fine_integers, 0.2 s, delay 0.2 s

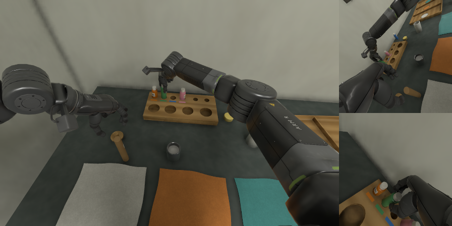R 703 -114 92, 1 1 -100, 100 3 1, 21, tips 14 27 124, 24 64 125, 6 63 125, -10 43 56, -22 42 51. L 400 96 214, 0 -1 -100, -54 84 0, 52, tips 15 -13 125, 24 -80 125, 6 -80 125, -10 -40 66, -21 -39 59. Base. Head -11 46. Camera 89 -15 591, 66 -14 -74, -20 -98 1
70327,-11367,9221,-21794,-22545,-210,2146,1390,2735,12441,2411,6437,12512,596,6325,12483,-1033,4254,5590,-2171,4159,5070,40015,9557,21385,8795,-30109,67,5233,1481,-1290,12468,2383,-8003,12544,616,-8044,12522,-982,-4035,6597,-2095,-3885,5915,0,0,0,-1997,8000

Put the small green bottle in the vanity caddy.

70367,-11404,8783,-21788,-22551,-214,660,1602,4791,11851,2139,5261,12196,646,5541,12170,-1056,4285,5577,-2095,4077,5130,40028,9556,21377,8809,-30117,77,5249,1491,-1228,12381,2380,-8035,12503,613,-8049,12518,-990,-4044,6538,-2088,-3883,5835,3,-4,2,-1994,8000
